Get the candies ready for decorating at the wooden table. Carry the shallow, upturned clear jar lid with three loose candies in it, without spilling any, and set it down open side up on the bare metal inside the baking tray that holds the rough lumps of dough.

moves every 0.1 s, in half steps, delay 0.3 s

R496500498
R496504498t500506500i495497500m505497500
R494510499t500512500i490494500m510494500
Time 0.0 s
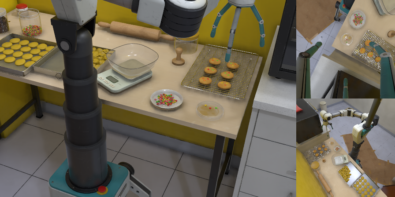C535 R572640527500600500538500593175t500404700i583548700m417548700e517580451

R492522499t500512500i490494500m510494500
R490534499t500511500i491495500m509495500
R486546500t500511500i490495500m510495500
R484556498t500511500i490495500m510495500
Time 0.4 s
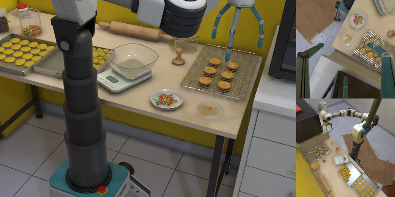C535 R571640527500600500537500593161t500413700i575543700m425543700e517581451

R482566500t500501500i499499500m501499500
R480576500t500510501i487492501m513492501
R480582502t500502500i498499500m502499500
R478586501t500503499i498499499m502499499
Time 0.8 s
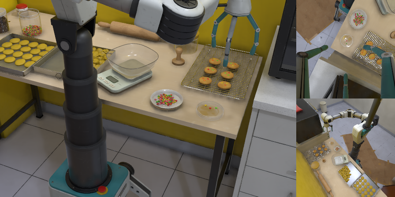C535 R569648527499600500537500593133t500427700i563537700m437537700e516585451

R478588501t500508500i491494500m509494500
R478588501t500501500i501500500m499500500
R478588501t500498500i502501500m498501500
R478586501
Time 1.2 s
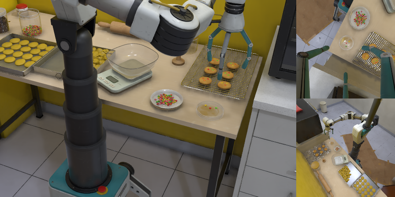C535 R567662528499600500537500593126t500430700i560535700m440535700e514592451

R480580498e490532517
R480576500
R484566500
R486558500
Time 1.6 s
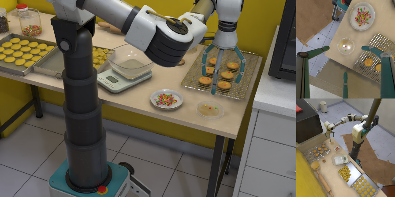C535 R563678528499600500537500593125t500431700i559534700m441534700e510600451

R488544501
R490532499
R494520499
R496510498
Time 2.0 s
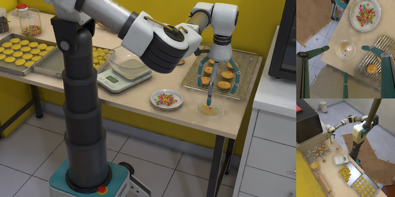C535 R561689529499600500538500593125t500431700i560534700m440534700e508605452

hold
hold
hold
hold
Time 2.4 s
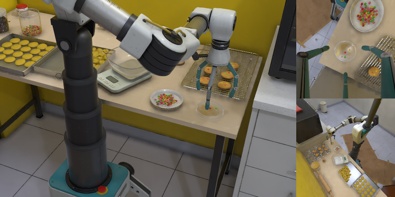C535 R560692529500600500538500593125t500431700i560534700m440534700e507607452

R496500498
R494500499
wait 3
R498502496
B500500501
R499502494500502500500 B500499503
R499500492 B499498505
R501500490500504500500 B499497507
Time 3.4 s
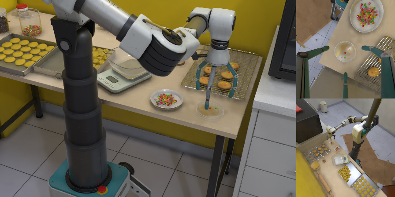C535 R560692529500600500537500593125t500431700i560534700m440534700e507607452

R502500486 B499496509
R504500483500506500500 B499496511
R506500481500506500500 B498496513
R506500481500508498500 B498495515
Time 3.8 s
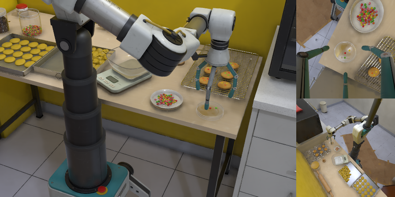C535 R560692529499600500537500593125t500431700i560534700m440534700e507607452

R506500479500508498500 B498494516
R508500475500508500500 B498493517
R510502471500510500500 B498493519
R511502472500510500500 B498492521
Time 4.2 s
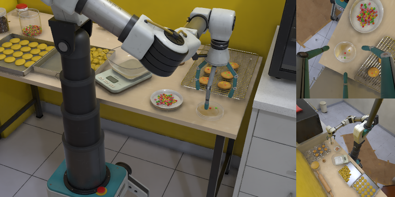C535 R560692529499600500537500593125t500431700i560534700m440534700e508607451

R511502470500510500500 B498492521
R512500470500510500500 B497492522
R512500466500512500500 B497492523
R513500466500512500500 B497491524
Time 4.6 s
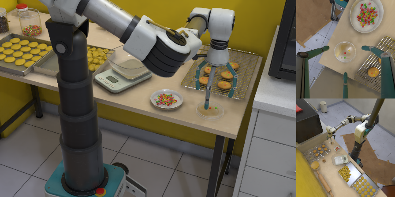C535 R560692529500600500537500593125t500431700i560534700m440534700e510607450

R511502466500512500500 B498491524
R512502465500512498500 B498491524
R513500465500512498500 B497491524
R513500465500512500500 B497491524
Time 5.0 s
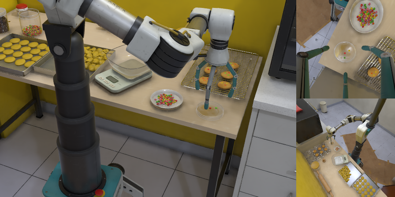C535 R559692529499600500537500593125t500431700i560534700m440534700e512607449

R512500467500512500500 B497491524
R513500465500512500500e503494492 B497491523
R511500467500512500500e503494492 B497491522
R510500473500510500500e501494492 B496489525
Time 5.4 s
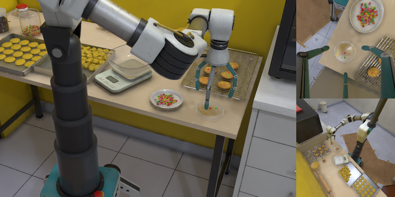C535 R560692529500600500537500593125t500431700i560534700m440534700e514607448

R500498478500510498500e500496490 B495488525
R493494482498510498500 B495490522
R495494487498510498500 B496493517
R507500489498508500500 B498495515
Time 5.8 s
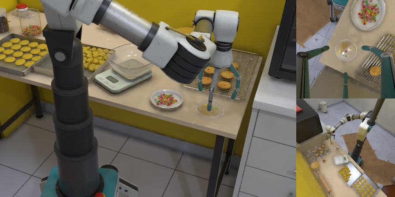C535 R562693528499600501538500593125t500431700i560534700m440534700e518606447

R512504486498508500500 B499496514
R510502484498508499500 B500496513
R505500483500506500500 B500496512
R504500485500506500500 B500497510
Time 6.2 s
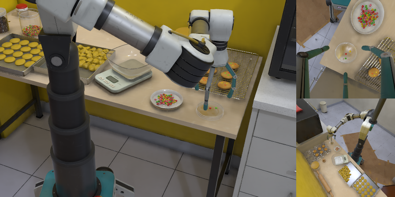C535 R559692528500600501537499593125t500431700i560534700m440534700e519606447

R504502487 B500498509
R502502492500504500500 B500498508
R501502496 B500498506
R499502497
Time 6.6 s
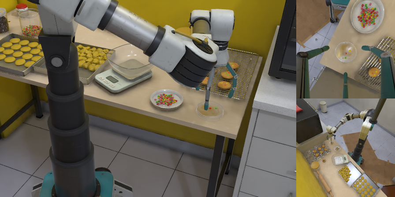C535 R559692528500600500537500593125t500431700i560534700m440534700e521606446

B501500501
hold
hold
hold
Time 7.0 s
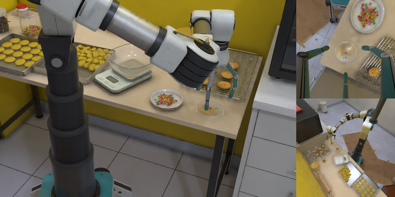C535 R560692528500600501538499593125t500431700i560534700m440534700e521606445

R496500501
R498500499
R499500497 B500500501
R499500497 B499500502
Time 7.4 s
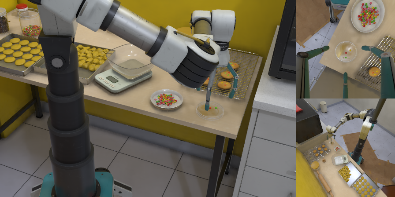C535 R560692528500600501537499593125t500431700i560534700m440534700e522606445

R499500496500502500500 B499500503
R500500494 B499500504
R503502491 B499500505
R504502489500502500500 B498500505
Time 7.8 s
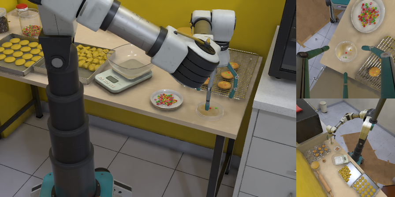C535 R560692528500600501537499593125t500431700i560534700m440534700e522606445

R504502487500504500500 B498500506
R505502485 B497500507
R506502483500504500500 B497501508
R507502481498504499500 B497501509
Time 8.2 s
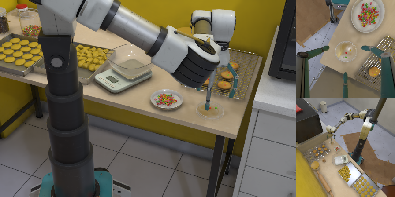C535 R560692527500600501537499593125t500431700i560534700m440534700e522606445

R507500479498506499500 B497500510
R510500478500506500500 B497500511
R510500474500506500500 B497500512
R511502472500506500500 B496501513
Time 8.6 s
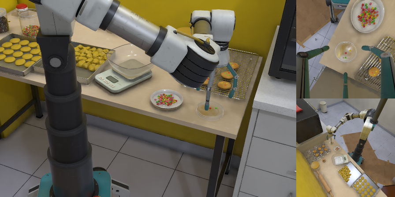C535 R560692528500600501537499593125t500431700i560534700m440534700e522606445

R512502470500506500500 B496501513
R512502470500506500500 B496501514
R513502469500506500500 B495500515
R515502465498508499500 B495500516
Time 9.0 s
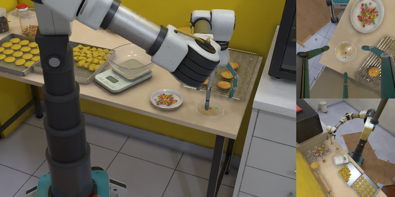C535 R560692528500600501537499593125t500431700i560534700m440534700e522606445

R515500463498508499500 B495500516
R516500461500508500500 B495501517
R517502459500508500500 B494501518
R519500458500510500500 B494500518
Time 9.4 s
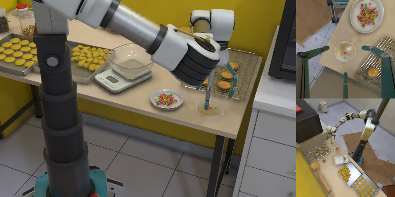C535 R560692528500600501537499593125t500431700i560534700m440534700e522605444

R520500456500510500500e501490476 B494500519
R522500455500510500500 B494501520
R521502452500510500500 B494501520
R521502455498510499500 B493501520
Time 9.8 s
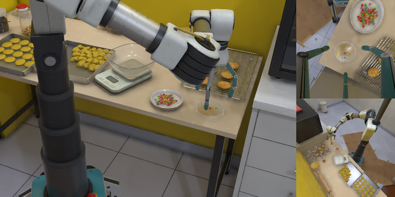C535 R559692528500600501537499593125t500431700i560534700m440534700e523605444

R521502452498510499500 B493501521
R520500451500510500500 B493501522
R523500448500512500500 B493500523
R524502449500512500500 B493500523
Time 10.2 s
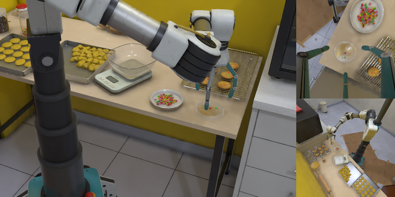C535 R559692528500600501537499593125t500431700i560534700m440534700e523603444

R524502446500512500500 B493501523
R524502446500512500500 B493501523
R525500446500512500500 B493501524
R525500444500512500500e501488473 B493501524
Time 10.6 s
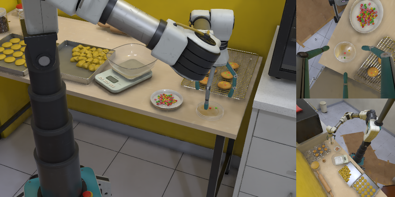C535 R559692529500600501537499593125t500431700i560534700m440534700e524603444

R526500444500512500500 B492501525
R526500443498512499500 B492500525
R525500443498512499500 B492500525
R528502442500512500500 B492501525
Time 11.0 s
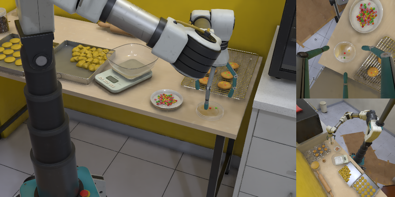C535 R559692529500600501537499593125t500431700i560534700m440534700e524601444

R527502441500512500500 B492501525
R524500443500512500500 B492501526
R524500442500512500500 B492501526
R525500440500512500500 B492501526
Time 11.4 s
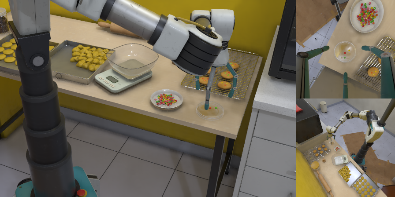C535 R560692529500600501537499593125t500431700i560534700m440534700e525599444

R526500440500512500500 B492501525
R527500441499512499500 B492500525
R526500441499514498500 B492500526
R525500443500514500500 B492501526
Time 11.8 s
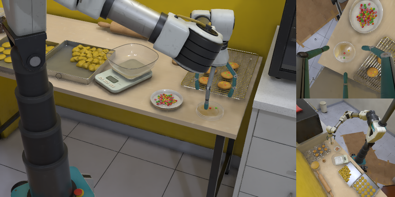C535 R559692529500600501536499593125t500431700i560534700m440534700e525598444

R525500442500514500500e500488474 B492501525
R525500443500512500500 B492501525
R524500442500512500500 B492501525
R525500443500512500500 B493501525
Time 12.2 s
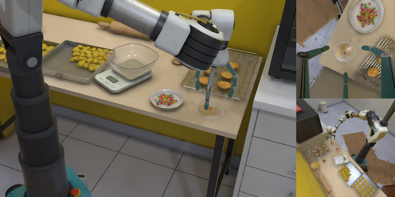C535 R560692529500600501537499593125t500431700i560534700m440534700e526597444

R524500443500512500500 B493500524
R525500443499512498500 B492500524
R523500443499512498500 B492501524
R522498444500512500500 B493501524
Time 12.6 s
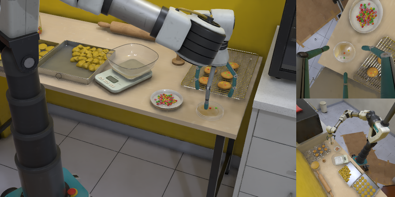C535 R559692529500600501537499593125t500431700i560534700m440534700e527594445

R523500448500512500500 B493501523
R522500449500510500500 B493501523
R522500448500510500500 B493501522
R522498451500510500500 B493500522
